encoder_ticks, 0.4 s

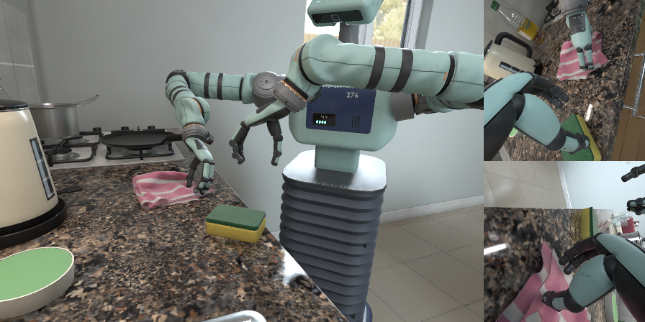R joints 48 91 -49 127 82 -39 -3, 467 -268 14, 37 -14 -92, 44 90 4, 39, tips 12 13 104, 17 67 105, 3 61 105. L joints 99 32 -69 85 -105 68 156, 508 -95 118, 7 2 -100, -20 98 0, 52, tips 13 -7 105, 18 -71 105, 3 -72 105. Torso joints 221. Camera 1005 99 266, -87 -40 -28, -42 91 2
2589,3088,1486,3488,2975,1602,2011,39,12,13,104,17,67,105,3,61,105,3179,2416,1261,3018,852,2817,3820,52,13,-7,105,18,-71,105,3,-72,105,221

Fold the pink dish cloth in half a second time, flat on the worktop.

2594,3083,1482,3482,2994,1601,1984,42,14,14,104,18,68,105,3,62,105,3180,2415,1261,3016,852,2818,3819,52,13,-7,105,18,-72,105,3,-72,105,221
